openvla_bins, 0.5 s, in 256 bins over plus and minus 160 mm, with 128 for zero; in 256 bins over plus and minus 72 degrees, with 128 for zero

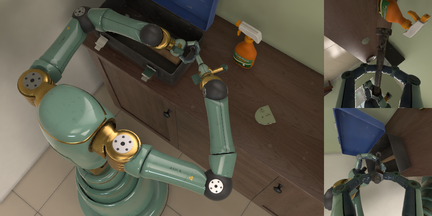R 113 -144 1186, -19 -57 80, 35 72 60, 13, tips 0 -13 84, 0 11 84. L 113 -165 1224, 84 30 45, 49 -77 -41, 3, tips 0 9 84, 0 -5 84. Camera 1337, -6 -36 -93

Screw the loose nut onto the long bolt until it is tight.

128 128 128 128 127 129 82 128 121 129 128 137 129 128 128 128 128 128 128 0 128 128 128 128 128 128
